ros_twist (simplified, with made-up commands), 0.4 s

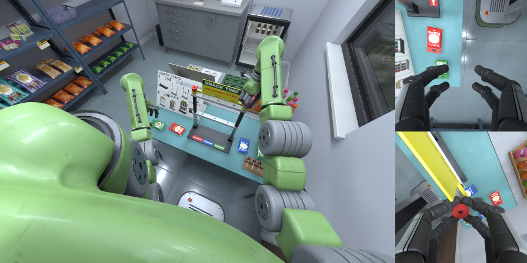R 617 -13 416, 0 0 -100, 85 -53 0, 0, tips 19 -7 145, 18 8 145, -18 10 146, -18 -11 146. L 405 463 288, 0 0 -100, -100 0 0, 45, tips 18 31 146, 18 -30 146, -18 -30 146, -18 30 146. Base. Camera 97 29 912, 47 20 -86, 40 -92 0

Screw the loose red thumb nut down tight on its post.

right_twist: {linear: {x: -0.002, y: 0.003, z: -0.001}, angular: {x: 0.00, y: 0.00, z: -1.09}}
right_gripper: {position: 0.000}
right_thumb: {thumb_x: 0.000, thumb_y: 0.000, thumb_z: 0.000}
right_index: {index_x: 0.000, index_y: 0.000, index_z: 0.000}
right_middle: {middle_x: 0.000, middle_y: 0.000, middle_z: 0.000}
right_ring: {ring_x: 0.000, ring_y: 0.000, ring_z: 0.000}
left_twist: {linear: {x: 0.000, y: 0.000, z: 0.000}, angular: {x: 0.00, y: 0.00, z: 0.00}}
left_gripper: {position: 0.045}
left_thumb: {thumb_x: 0.000, thumb_y: 0.000, thumb_z: 0.000}
left_index: {index_x: 0.000, index_y: 0.000, index_z: 0.000}
left_middle: {middle_x: 0.000, middle_y: 0.000, middle_z: 0.000}
left_ring: {ring_x: 0.000, ring_y: 0.000, ring_z: 0.000}
cmd_vel: {linear: {x: 0.000, y: 0.000}, angular: {z: 0.000}}
